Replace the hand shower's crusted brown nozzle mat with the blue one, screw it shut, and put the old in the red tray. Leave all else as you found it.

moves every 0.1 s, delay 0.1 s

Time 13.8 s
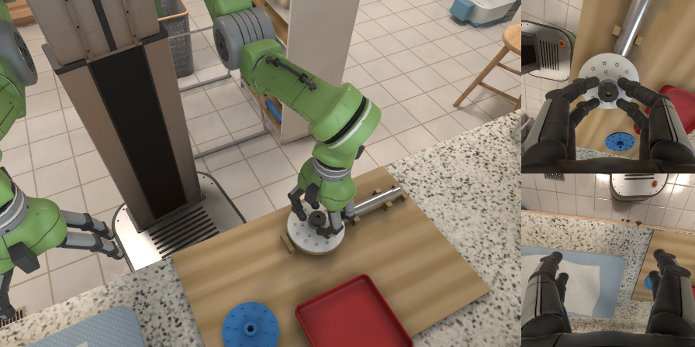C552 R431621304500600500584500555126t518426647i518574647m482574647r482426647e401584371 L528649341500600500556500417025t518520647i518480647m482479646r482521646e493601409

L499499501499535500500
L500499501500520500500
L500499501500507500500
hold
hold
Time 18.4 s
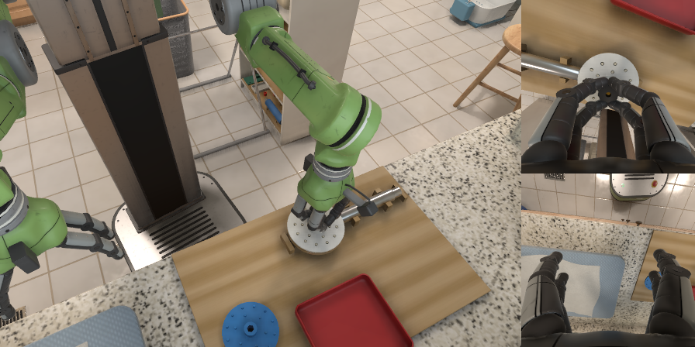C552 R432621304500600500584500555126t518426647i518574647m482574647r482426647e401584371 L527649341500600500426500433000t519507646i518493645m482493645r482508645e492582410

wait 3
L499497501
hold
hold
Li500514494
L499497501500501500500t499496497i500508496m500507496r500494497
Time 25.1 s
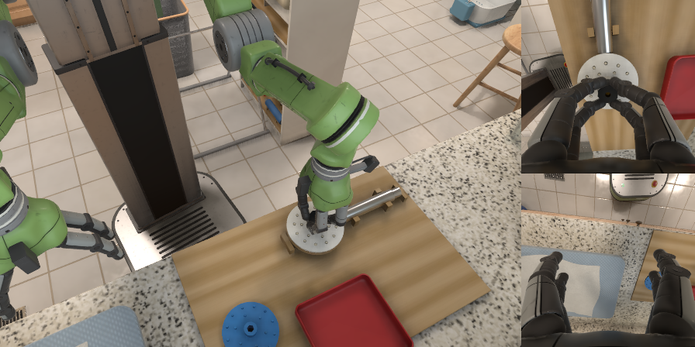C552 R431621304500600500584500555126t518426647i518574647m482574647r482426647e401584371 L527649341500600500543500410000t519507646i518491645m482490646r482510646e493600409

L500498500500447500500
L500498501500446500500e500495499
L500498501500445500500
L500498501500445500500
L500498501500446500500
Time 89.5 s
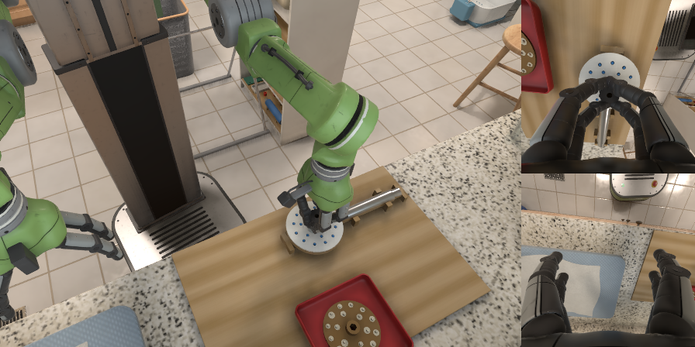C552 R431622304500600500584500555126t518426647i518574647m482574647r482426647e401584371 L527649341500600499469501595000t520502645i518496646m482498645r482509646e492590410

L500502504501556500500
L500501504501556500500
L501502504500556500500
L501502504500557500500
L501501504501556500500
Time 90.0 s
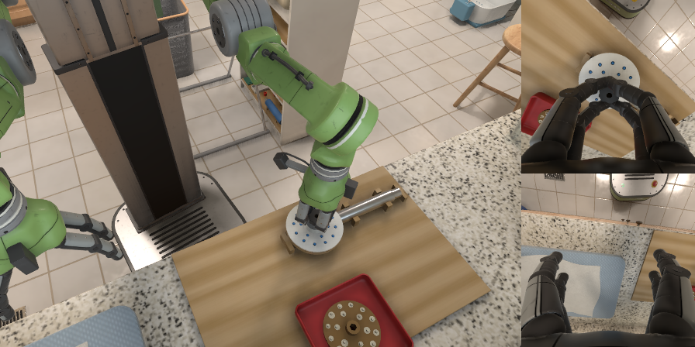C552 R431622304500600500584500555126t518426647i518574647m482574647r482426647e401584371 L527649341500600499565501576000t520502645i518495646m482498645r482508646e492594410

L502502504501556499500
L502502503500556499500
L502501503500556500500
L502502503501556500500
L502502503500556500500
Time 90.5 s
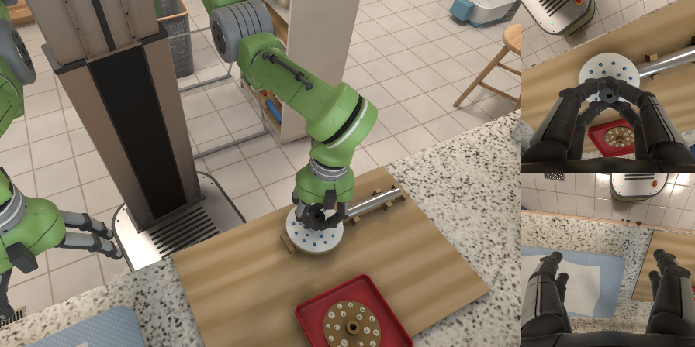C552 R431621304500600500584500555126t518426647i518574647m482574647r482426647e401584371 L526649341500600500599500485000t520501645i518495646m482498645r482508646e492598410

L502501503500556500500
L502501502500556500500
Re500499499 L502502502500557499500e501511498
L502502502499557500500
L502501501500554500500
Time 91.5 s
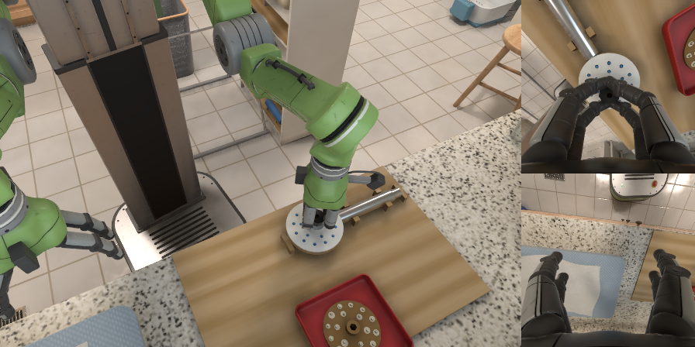C552 R431621304500600500584500555126t518426647i518574647m482574647r482426647e401583371 L527649342500600500485500401000t520502645i518495646m482498645r482509646e493603409

hold
Lt499493496r500484493
L501501501500499500500t499499498i500508495m500506496r500490495
L501501501500498500500t499510501i500495499m500492500r500503499
L501501500500496500500t499518502i500485501m500482502r500511501
L501501500500491500500t499519502i500483502m500481502r500512501
L501500502500482500500t498516501i500482502m500480502r500513501
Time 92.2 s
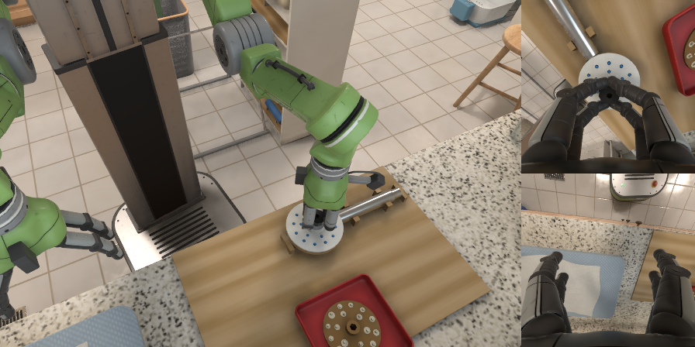C552 R431621304500600500584500555126t518426647i518574647m482574647r482426647e401583371 L527649341500600500489500401008t520513646i518489645m482491645r482513646e493603409

L500498502500466500500t498505501i500491501m500486501r500506501
L499497501500453500500t499500500i500498500m500496500r500502500
L499497501500446500500t500497500i500502500m500502500r500499500
L499497501500444500500
L500497501500445500500
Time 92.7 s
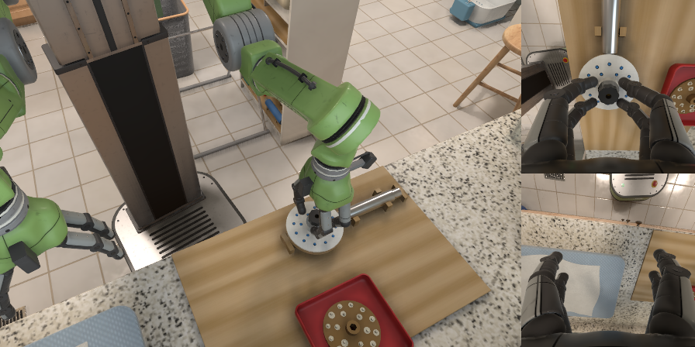C552 R432621304500600500584500555126t518426647i518574647m482574647r482426647e401583371 L527649342500600500560500420027t519521646i518478647m482477647r482521647e493600409

L500498501500445500500e500495500
L500499501500444500500m500501500
L500499501500444500500
L499499501500445500500
L499499501500445500500
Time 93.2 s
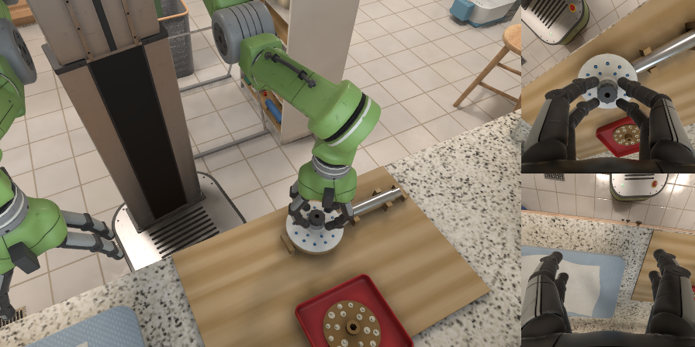C552 R432621304500600500584500555126t518426647i518574647m482574647r482426647e401583371 L527648342500600500600500510025t519520646i518479647m482479646r482521646e492596410

L500499500500445500500
L500500501500444500500
L500500501500445500500e500495500
L500499501500445500500
L500499501500444500500
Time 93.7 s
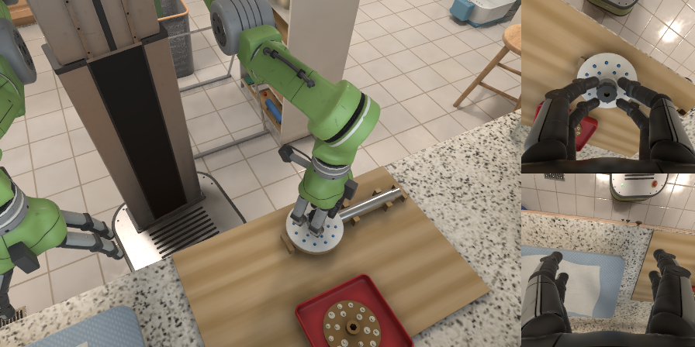C552 R431621304500600500584500555126t518426647i518574647m482574647r482426647e401583371 L527648342500600500544500590025t519520646i518479647m482479646r482521646e492592410

L499499501500444500500
L499499501500445500500
L500499501500445500500
L500499501500444500500e500494500
L499499501500444500500
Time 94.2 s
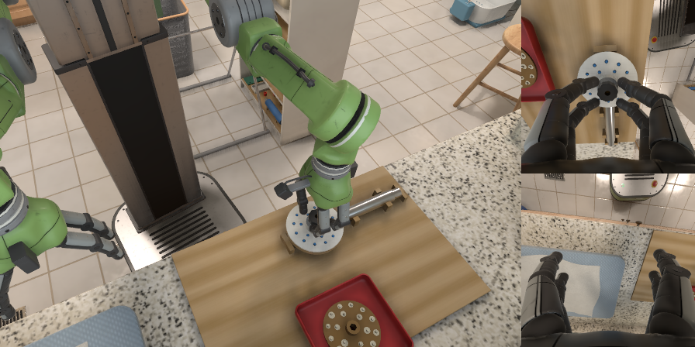C552 R431621304500600500584500555126t518426647i518574647m482574647r482426647e401583371 L527648342500600500446500584025t519520646i518479647m482479646r482521646e492588410

L499500501500444500500
L500500501500445499500
L500499501500445499500
L499499501500444500500
L499499501499445500500e500494500
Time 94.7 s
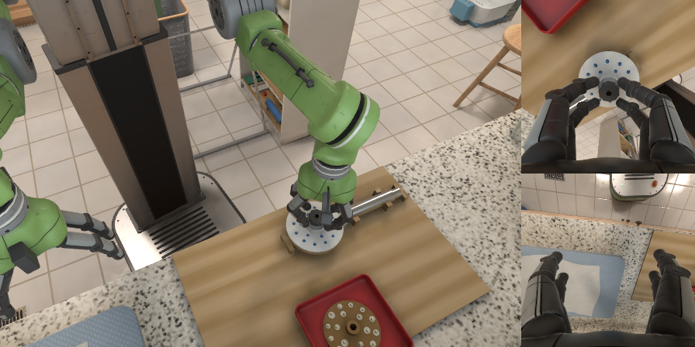C552 R431621304500600500584500555126t518426647i518574647m482574647r482426647e401583371 L527648342500600500400500498025t519520646i518479647m482479646r482521646e492583410

L500499501500446500500
L500499501500453500500
L500500501500464500500
L499499501500480500500
L499499501500493500500
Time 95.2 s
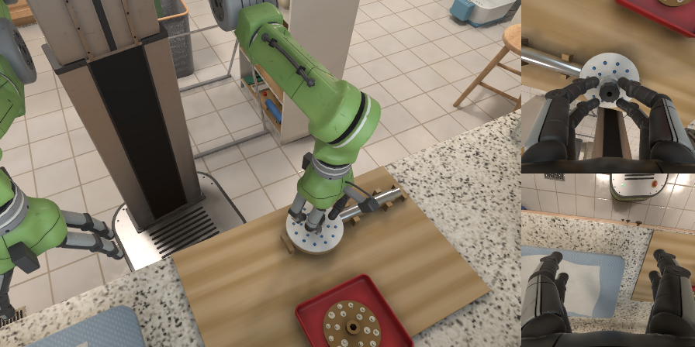C552 R432621304500600500584500555126t518426647i518574647m482574647r482426647e401583371 L527648342500600500434500425025t519520646i518479647m482479646r482521646e492580410

hold
hold
Lt500498500i500503500m500502500r500498500
L500499501500501500500t500496500i500505500m500505500r500495500
Lt500496500
L499500500500501500500t500496500i500505500m500505500r500495500
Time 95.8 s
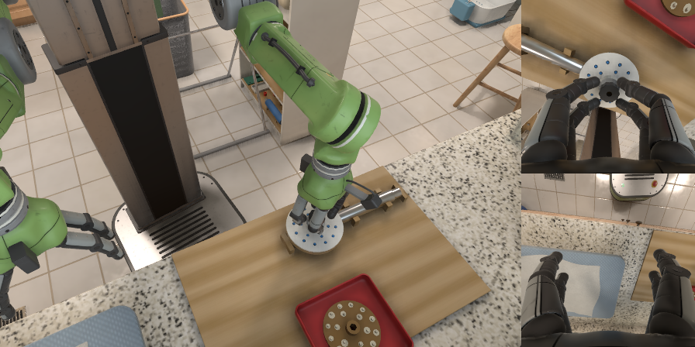C552 R431621304500600500584500555126t518426647i518574647m482574647r482426647e401583371 L527648342500600500435500424020t519518646i518482647m482482646r482518646e492580410

L499500500500502499500t500496500i500505500m500505500r500495500
Lt500496500i500505500m500505500r500495500
L499499501t500496500i500505500m500505500r500495500
L499499501499501500500t500496500i500505500m500505500r500500499
L499499501500502500500t500496500i500501500m500505500r500501500
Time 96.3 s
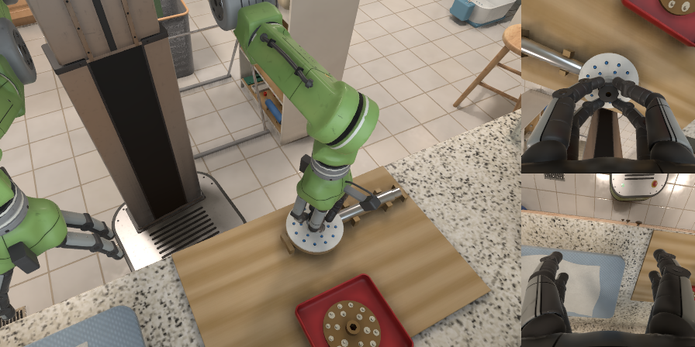C552 R431621304500600500584500555126t518426647i518574647m482574647r482426647e401583371 L527648341501600500434501425009t519512646i518487647m482489647r482513647e492581410

L499500500500504500500t500495500i500500499m500505500
L499500500500511500500t500495500m500506500
L499500501500520500500t500495500
L499500501500534500500t500497499i500505499m500506498r500495499e501508500
L499501501500547501500t499493496i500513496m500512494r500488496
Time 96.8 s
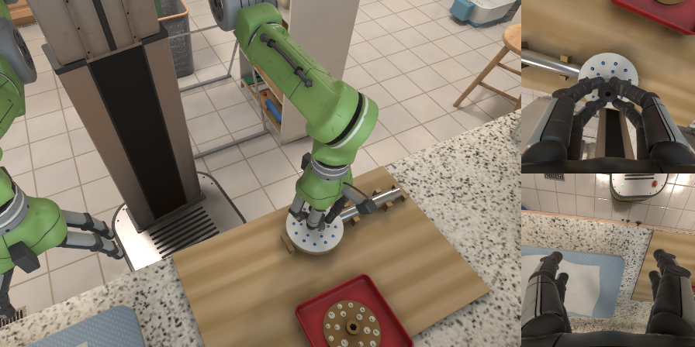C552 R431621304500600500584500555126t518426647i518574647m482574647r482426647e401584371 L527648341501600500418501443004t519507647i518487647m482492648r482514647e492582410

L500500500500554501500t499489494i500519493m500517491r500482493
L500500500500555500500t499489495i500518492m500518491r500484493
L499499500499555500500
L498499500499555500500m500516492
L499499501500556500500
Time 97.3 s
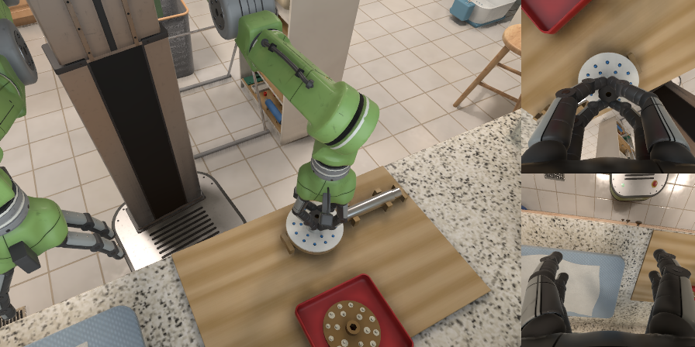C552 R432621304500600500583500555126t518426647i518574647m482574647r482426647e401584371 L527648341500600500407500536000t520505646i518492646m482495646r482508645e492586411

Re500499499 L499499501500556500500e501510498
L499499501500555500500
L498499501500555500500
L498499501500555500500
L499499501500555500500
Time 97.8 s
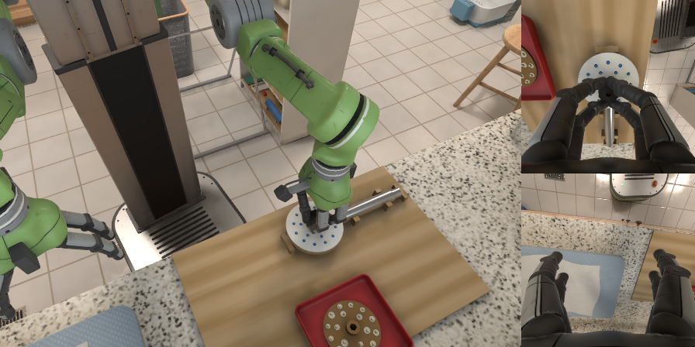C552 R432621304500600500584500555126t518426647i518574647m482574647r482426647e401584371 L527649341500600500481500598000t520503645i518492646m482496646r482508645e492591410

L499499501500555500500
L499499501500556500500
L499499501500556500500
L499499502500555500500
Re501499499 L500499502500555500500e501510498
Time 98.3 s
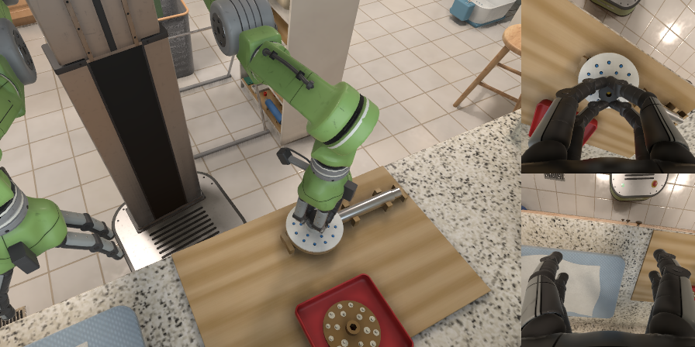C552 R431621304500600500584500555126t518426647i518574647m482574647r482426647e401584371 L527649341500600500574500568000t520503645i518492646m482496646r482509645e492594410

L500499501500555500500
L500499501500555499500
L500499501500555499500
L500499501500555500500
L500499501500555500500
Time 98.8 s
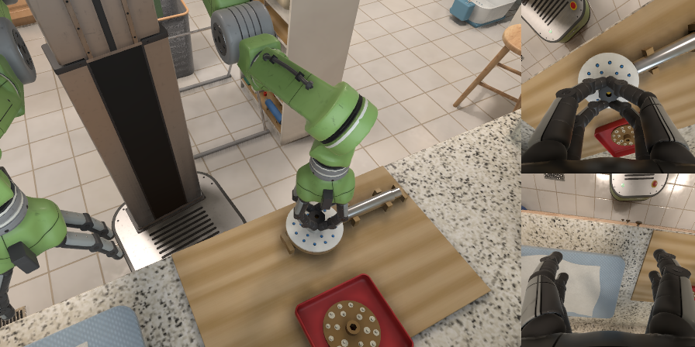C552 R431621304500600500584500555126t518426647i518574647m482574647r482426647e401583371 L527649341500600500596500473000t520503645i518492646m482496646r482509645e492599409

L500499501500555500500
L500499501500555500500
L500499500500555500500
L500499500500554500500
L500499500500546500500
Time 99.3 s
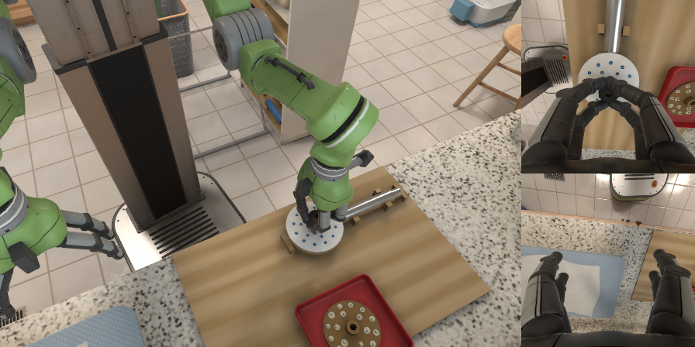C552 R431621304500600500584500555126t518426647i518574647m482574647r482426647e401583371 L527649341500600500528500404000t520502645i518492646m482496646r482508645e493602409

L500499501499536500500
L499499501499521500500
hold
Lt498495497i500512494m500513493r500489495
Lt498494496i500514493m500514492r500487494
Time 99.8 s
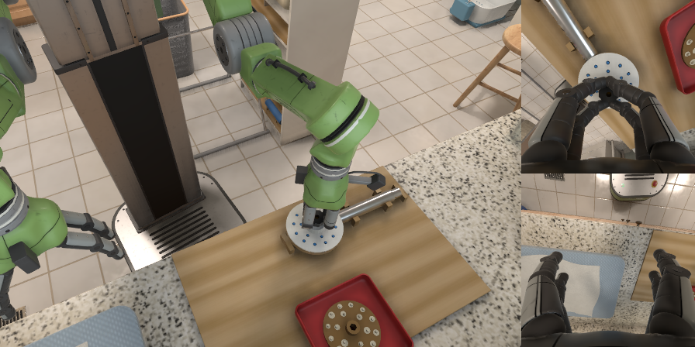C552 R432621304500600500584500555126t518426647i518574647m482574647r482426647e401583371 L527649341500600500485500401000t520502645i518493646m482496646r482509645e493603409

Lm500515492
L499499500t499499498i500508496m500508495r500492496
L499499500500499500500t499510501i500496499m500494499r500503499
L499499500500498500500t499517502i500488501m500485501r500511501
L499499500500497500500t499518502i500486501m500483501r500512501
L500499501500491499500t498515502i500486502m500483502r500512503
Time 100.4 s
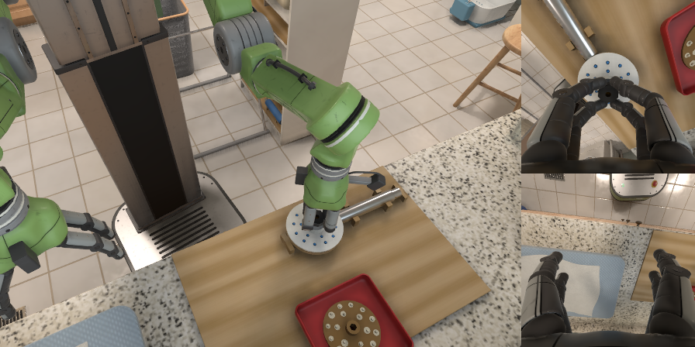C552 R432621304500600500584500555126t518426647i518574647m482574647r482426647e401583371 L527649341500600500488500401017t520517646i518484646m482486646r482516646e493602409

L500500502500482500500t499505501i500493501r500505501
L499500501500466500500t499500500i500499500m500498500
L500499501500453500500m500502500
L500499501500446500500i500502500e500496500
L500499501500445500500t500499500
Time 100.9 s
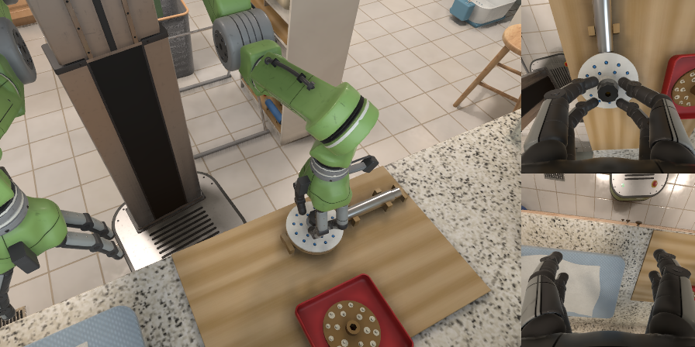C552 R431621304500600500584500555126t518426647i518574647m482574647r482426647e401583371 L527649341500600500551500414027t518521647i518479646m482479647r482521647e493601409

L499499501500444500500
L499499501500444500500
L500499501500445500500
L500499501500445500500
L500499501500444500500
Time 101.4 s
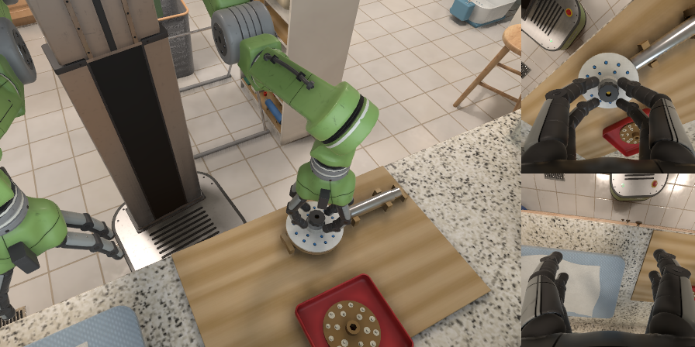C552 R431621304500600500584500555126t518426647i518574647m482574647r482426647e401583371 L527648341500600500600500499025t518520647i518479647m482479647r482521647e492597410

L499499501500445500500e500495500
L499499501500445500500
L500499501500445500500
L500500501500445500500
L500500501500444500500
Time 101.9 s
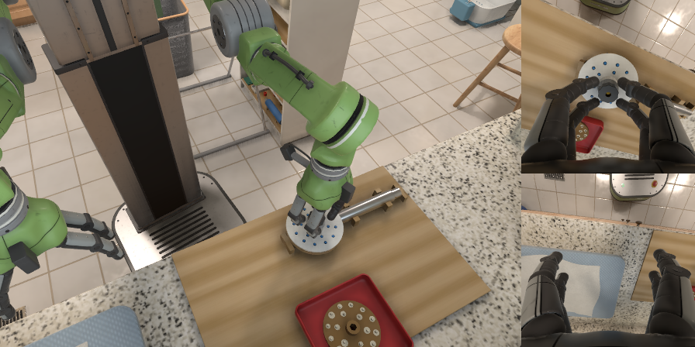C552 R431621304500600500584500555126t518426647i518574647m482574647r482426647e401583371 L527649341500600500553500585025t518520647i518479647m482479647r482521647e492593410

L499499501500444500500
L499499501500444500500
L500499501500445500500e500494500
L500499501500445500500
L500499501499444500500
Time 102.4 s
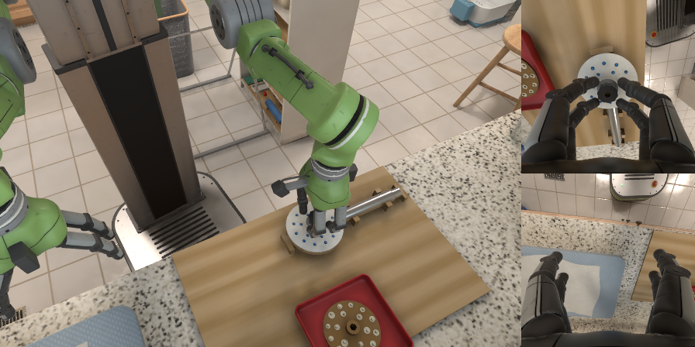C552 R431621304500600500584500555126t518426647i518574647m482574647r482426647e401583371 L527648341500600500455500589025t518520647i518479647m482479647r482521647e492589410

L499500501500444499500
L500499501500445500500
L499499501500445500500
L500499501500444500500e500495500
L499499501500444500500
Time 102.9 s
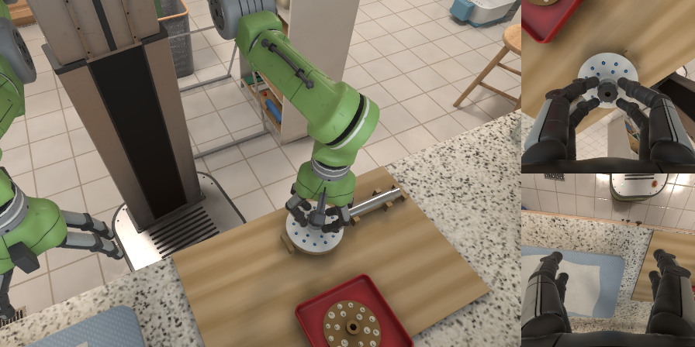C552 R431621304500600500584500555126t518426647i518574647m482574647r482426647e401583371 L527649341500600500400500508025t518520647i518479647m482479647r482521647e492585410

L500499501500444500500
L500500501500446499500
L500499501500454499500
L499499501500464500500
L499499501499479500500
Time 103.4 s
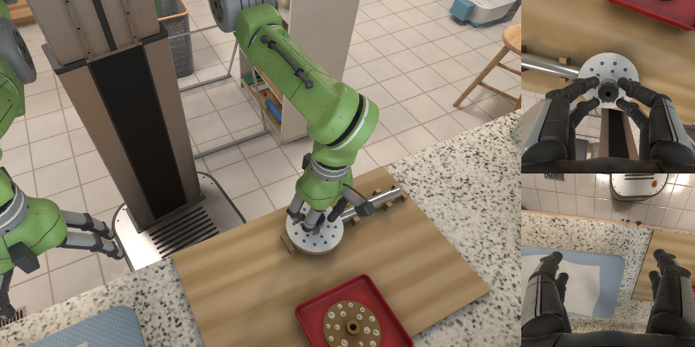C552 R431621304500600500584500555126t518426647i518574647m482574647r482426647e401583371 L527648341500600500430500428025t518520647i518479647m482479647r482521647e492581410

hold
hold
hold
Lt500495500i500505500m500505500r500495500
L500499501500501500500
Lt500495500i500505500m500505500r500495500
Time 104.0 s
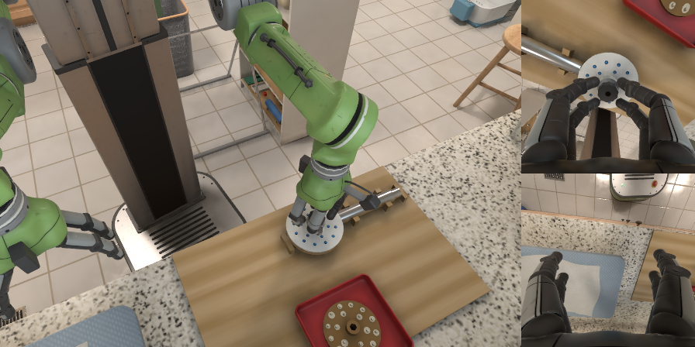C552 R431621304500600500584500555126t518426647i518574647m482574647r482426647e401583371 L527648341500600500435500424019t518517647i518482647m482482647r482518647e492581410

L500500501500501500500t500495500i500505500m500506500r500495500
L499500501500501500500t500495500i500505500m500505500r500495500
L499499501500501500500t500495500i500505500m500506500r500495500
L499499501500501500500t500495500i500501500m500506500r500495500
L500499501500501500500t500494500m500506500r500495500
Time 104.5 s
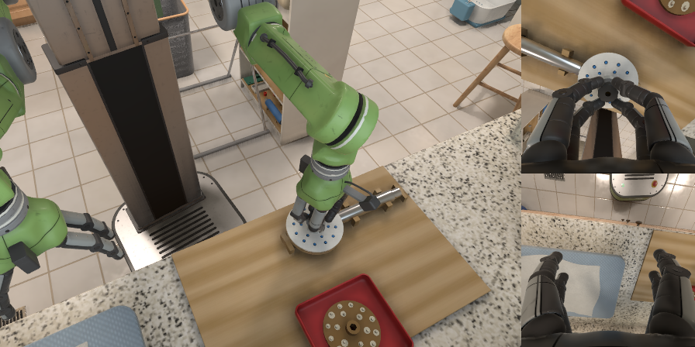C552 R432621304500600500584500555126t518426647i518574647m482574647r482426647e401583371 L527648341500600500434500425009t518511647i518486647m482489647r482512647e492581410

L500500501500502500500t500494499m500506499r500494499
L500500501500504500500t500494499m500506499r500494499
L500500501500511500500t500496498i500505498m500505498r500496498
L500500501500520500500t500492497i500511496m500512495r500490496
L500500501500534500500t500488495i500517493m500517492r500484493
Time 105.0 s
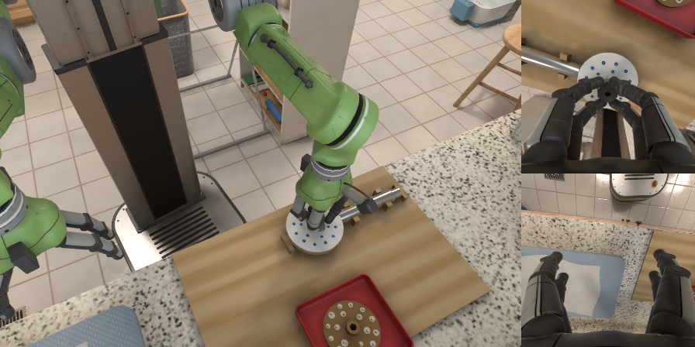C552 R431621304500600500584500555126t518426647i518574647m482574647r482426647e401583371 L527649341500600500422500438003t519507647i518488646m482492647r482508647e492581410

L500500501500547500500t499487494i500518493m500518491r500483492e500509500
L500499501500554500500i500516493
L500499501500555500500
L500499501500556500500
L499499501499555500500
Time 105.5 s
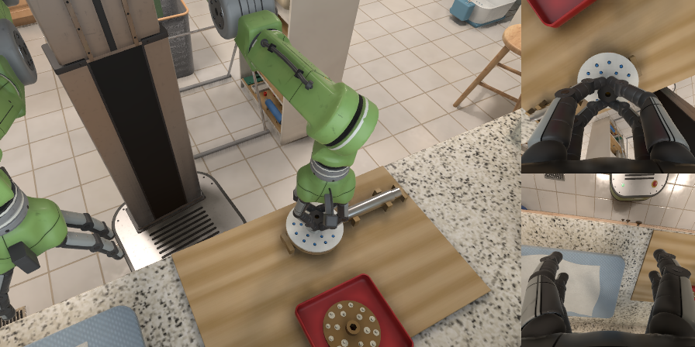C552 R432621304500600500583500555126t518426647i518574647m482574647r482426647e401584371 L527649341500600500404500527000t520504646i518491646m482494646r482507646e492585410

L499499501500555500500
Re500499499 L499499500500555500500e501510498
L499499500500556500500
L499499501500555500500
L499499501500555500500
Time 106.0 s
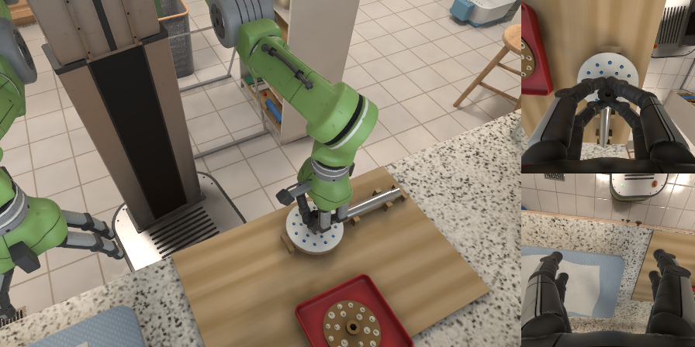C552 R432621304500600500584500555126t518426647i518574647m482574647r482426647e401583371 L527649341500600500471500596000t520504646i518491646m482494646r482507646e492590410

L499499501500556500500
L499499501500555500500
L499499501500555500500
L499499501500555500500
L499499501500555500500
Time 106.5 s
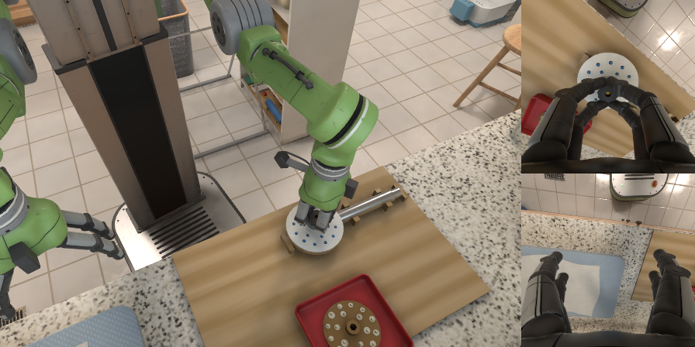C552 R432621304500600500584500555126t518426647i518574647m482574647r482426647e401583371 L527649341500600500566500575000t520504646i518491646m482494646r482507646e492594410

Re501499499 L499499501500556500500e501510497
L499499501500556500500
L499499501500555500500
L499499501500555500500
L499499501500555499500
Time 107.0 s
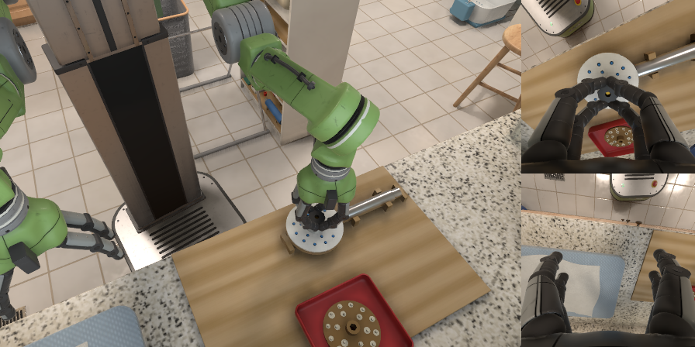C552 R432621304500600500584500555126t518426647i518574647m482574647r482426647e401583371 L527649341500600500599500483000t520504646i518491646m482495646r482507646e493598410

L499499501500555499500
L499499501500555500500
L499499501500555500500
L499499501500555500500
L499499501500554500500
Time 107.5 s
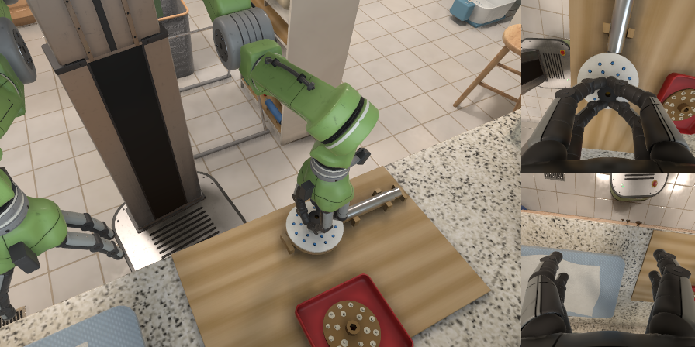C552 R432621304500600500584500555126t518426647i518574647m482574647r482426647e401583371 L527649341500600500538500407000t520504646i518491646m482495646r482507646e493601409

L500499501500546500500
L500499501500536500500
L500499501500521500500
hold
hold
